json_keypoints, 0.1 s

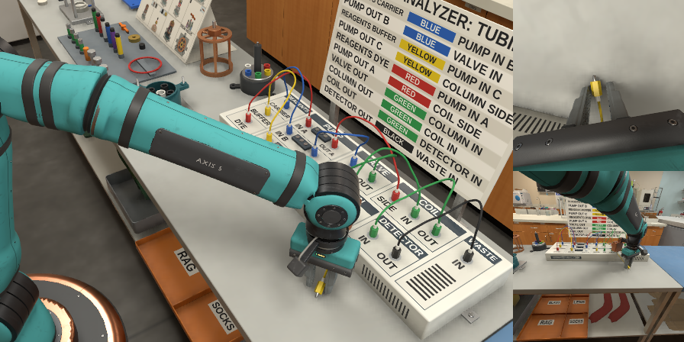R 550 -488 20, 2 1 -100, -44 90 0, 26. Camera 105 -848 769, 48 59 -65, 78 -63 0
{"arm": {"points": [547.6, -489.2, 139.5, 559.7, -508.5, 19.5, 539.6, -467.5, 19.6]}}

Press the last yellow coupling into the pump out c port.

{"arm": {"points": [547.8, -490.7, 140.0, 554.2, -498.5, 20.0, 545.4, -480.6, 20.0]}}
